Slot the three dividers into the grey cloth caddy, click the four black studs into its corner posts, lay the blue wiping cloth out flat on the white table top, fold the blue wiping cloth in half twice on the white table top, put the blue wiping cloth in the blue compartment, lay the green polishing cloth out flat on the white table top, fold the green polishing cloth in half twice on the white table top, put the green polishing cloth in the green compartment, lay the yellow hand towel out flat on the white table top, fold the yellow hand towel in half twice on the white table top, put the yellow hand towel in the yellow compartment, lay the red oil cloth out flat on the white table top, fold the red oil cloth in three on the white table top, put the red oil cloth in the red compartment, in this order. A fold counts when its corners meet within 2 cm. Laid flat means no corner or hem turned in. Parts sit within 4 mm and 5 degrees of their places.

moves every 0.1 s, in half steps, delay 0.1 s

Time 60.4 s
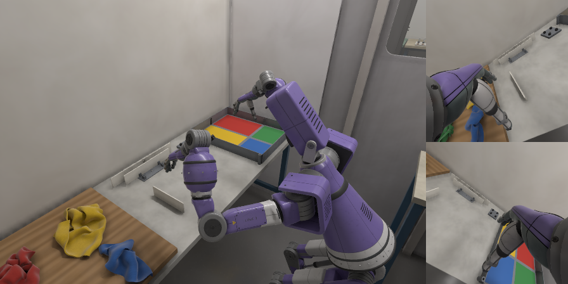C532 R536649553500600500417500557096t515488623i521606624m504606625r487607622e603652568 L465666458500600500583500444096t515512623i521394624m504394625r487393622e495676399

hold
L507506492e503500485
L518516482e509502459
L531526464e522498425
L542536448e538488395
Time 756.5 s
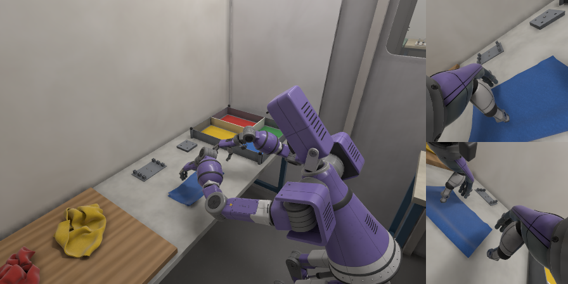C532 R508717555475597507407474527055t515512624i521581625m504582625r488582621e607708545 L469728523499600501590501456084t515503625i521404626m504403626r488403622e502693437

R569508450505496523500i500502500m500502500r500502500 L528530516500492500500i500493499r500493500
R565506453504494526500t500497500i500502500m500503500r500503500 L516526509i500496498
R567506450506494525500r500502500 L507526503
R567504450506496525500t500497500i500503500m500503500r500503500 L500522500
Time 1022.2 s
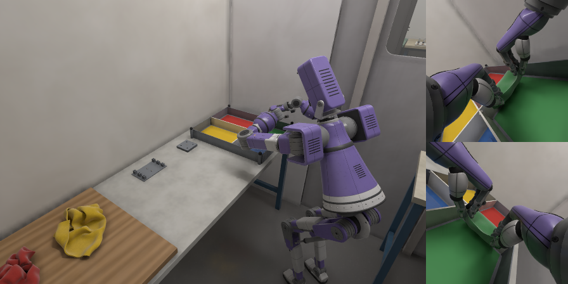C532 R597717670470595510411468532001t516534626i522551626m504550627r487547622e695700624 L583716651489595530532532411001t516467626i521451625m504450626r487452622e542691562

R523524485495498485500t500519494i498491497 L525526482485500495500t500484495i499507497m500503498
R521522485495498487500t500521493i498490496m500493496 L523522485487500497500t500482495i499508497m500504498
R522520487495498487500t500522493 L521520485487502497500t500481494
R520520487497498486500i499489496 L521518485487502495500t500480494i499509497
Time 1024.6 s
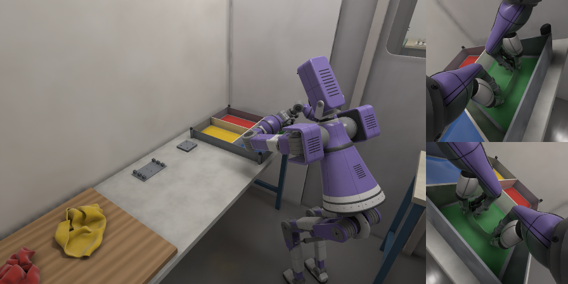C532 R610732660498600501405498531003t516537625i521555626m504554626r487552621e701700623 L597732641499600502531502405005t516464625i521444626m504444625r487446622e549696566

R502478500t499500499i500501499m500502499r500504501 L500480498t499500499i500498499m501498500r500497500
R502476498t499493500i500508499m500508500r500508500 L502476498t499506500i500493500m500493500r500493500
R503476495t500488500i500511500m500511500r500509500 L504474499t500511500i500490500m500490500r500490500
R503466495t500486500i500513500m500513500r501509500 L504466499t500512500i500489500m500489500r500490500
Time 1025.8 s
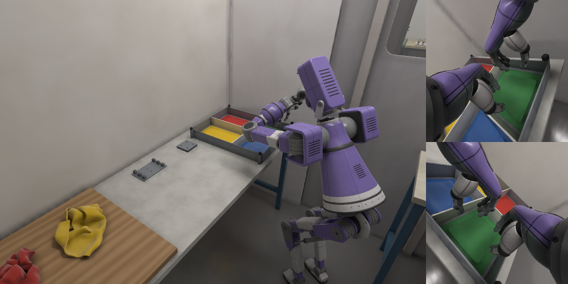C532 R612708658498600501405498531034t515522624i521571625m504572625r487572621e700690627 L598708640499600502531502405034t515478624i521429625m504429625r487428622e549684571

R500496500 L500496500
hold
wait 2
B500501500
B499503501
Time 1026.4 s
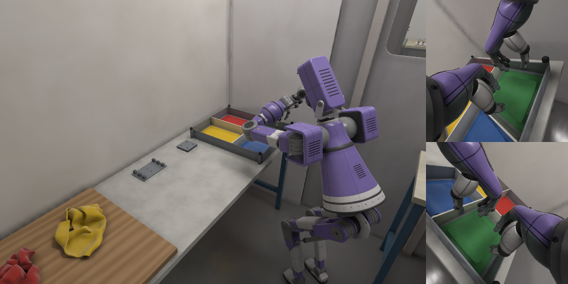C532 R612707658498600501405498531034t515522624i521571625m504572625r487572621e700689627 L599707640499600502531502405034t515478624i521429625m504429625r487428622e549683571

B499505502
B499507503
B498509504
B498511504
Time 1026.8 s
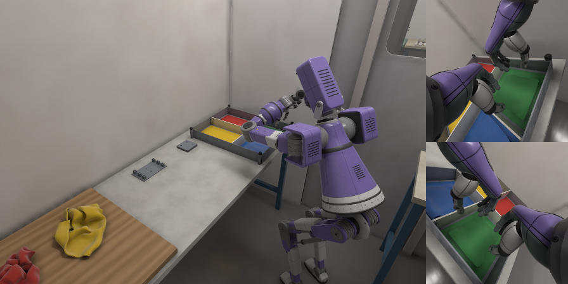C532 R609707656498600501405498531034t515522624i521571625m504572625r487572621e698689626 L596707638499600502532502405034t515478624i521429625m504429625r487428622e547683570

B498513505
B497515506
B497517507
B497519507
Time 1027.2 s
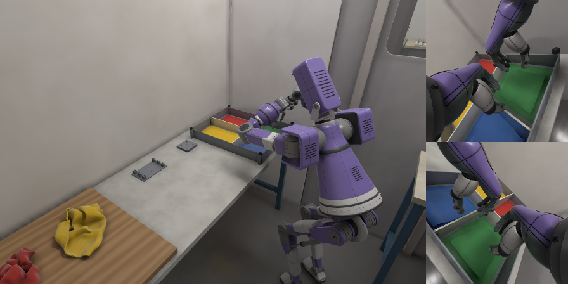C532 R602707652498600500404498529034t515522624i521571625m504572625r487572621e691689624 L589707633499600502533502406034t515478624i521429625m504429625r487428622e542683564

B496521507
B496522508
B496524509
B495526510
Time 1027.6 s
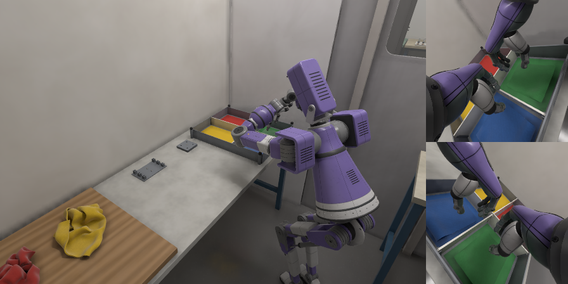C532 R592707645498600501404498527034t515522624i521571625m504572625r487572621e682689619 L579707626499600502535502406034t515478624i521429625m504429625r487428622e534683557

B495527511
B495528511
B495530512
B494531512
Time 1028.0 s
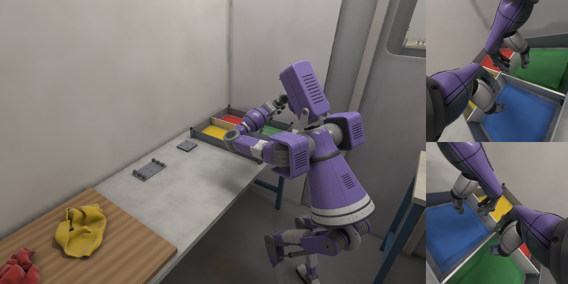C532 R578707635498600500403498524034t515522624i521571625m504572625r487572621e669689613 L565707616499600502538502408034t515478624i521429625m504429625r487428622e523683546

B494533513
B493534513
B493535513
B493536514
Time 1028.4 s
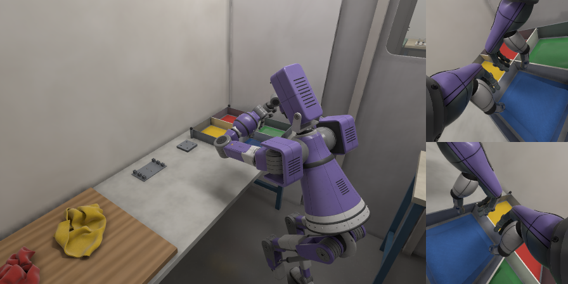C532 R561707623498600500402498520034t515522624i521571625m504572625r487572621e654689605 L550707604499600502542502409034t515478624i521429625m504429625r487428622e510683532

B493537515
B493538515
B493539515
B493539515
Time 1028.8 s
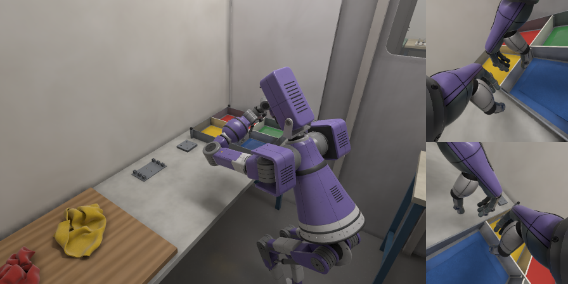C532 R543707609498600500401498516034t515522624i521571625m504572625r487572621e637689595 L533707589499600502546502411034t515478624i521429625m504429625r487428622e497683516

B493539515
B493540515
B492540515
B492540515
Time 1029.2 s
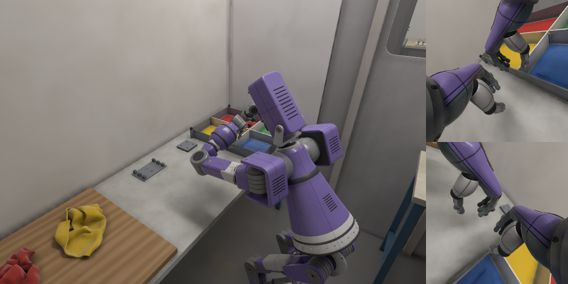C532 R525707593498600500401498511034t515522624i521571625m504572625r487572621e619689583 L515707573499600502550502413034t515478624i521429625m504429625r487428622e483683498

B492540516
B493540516
B493540515
B493540515
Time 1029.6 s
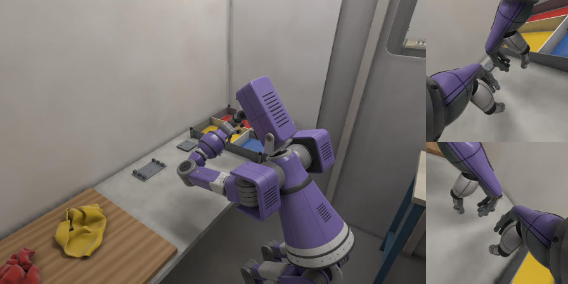C532 R507707576498600500400498506034t515522624i521571625m504572625r487572621e602689571 L498707555498600502554502416034t515478624i521429625m504429625r487428622e470683479

B492539515
B492540516
B492539515
B493538515
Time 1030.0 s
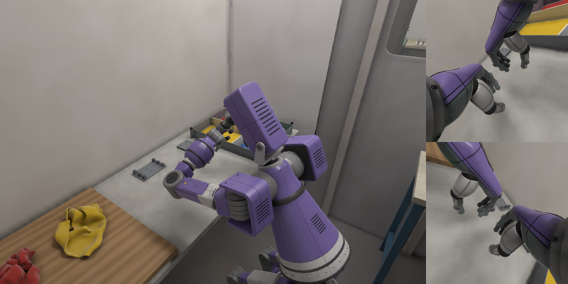C532 R491707558498600500400498501034t515522624i521571625m504572625r487572621e585689557 L483707537498600502558502419034t515478624i521429625m504429625r487428622e458683459

B493537515
B494537514
B494535513
B493534513
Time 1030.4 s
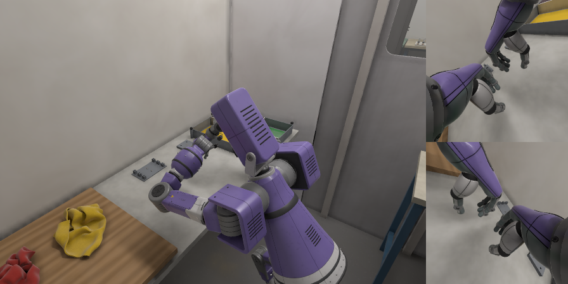C532 R476707541498600500400498497034t515522624i521571625m504572625r487572621e570689544 L469707519498600502562502421034t515478624i521429625m504429625r487428622e447683441

B493533513
B494532512
B495531512
B495530512
